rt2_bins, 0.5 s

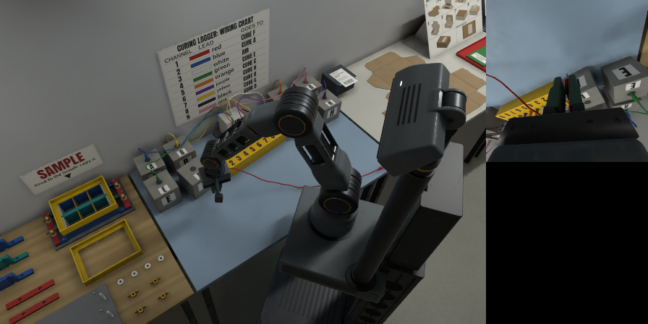R 467 12 162, 10 -3 -99, 76 65 5, 10. Base. Camera 79 667 1242, 24 -57 -78, -94 -34 -4

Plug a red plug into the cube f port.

0 163 109 159 83 95 169 255 128 128 128
